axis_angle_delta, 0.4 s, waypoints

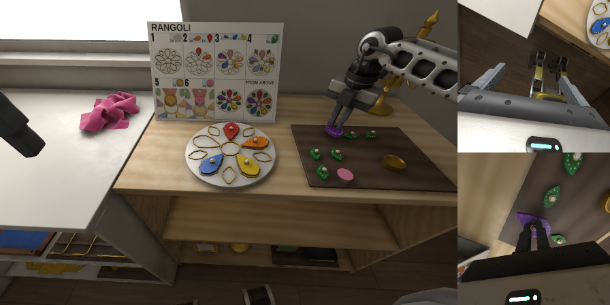R 495 -406 59, 1 0 -100, -85 -53 -1, 12. L 282 219 264, 0 0 -100, 0 -100 0, 110. Base. Head -10 46. Camera 119 -14 385, 68 -12 -72, -17 -98 0

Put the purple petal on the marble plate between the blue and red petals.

right position: 0.6 8.1 1.3; rotation: -0.01 0.02 -1.00 20.9; gripper: 0.0
left position: 0.0 0.0 0.0
base: 0.0 0.0 0.0
head: 0.1 0.0
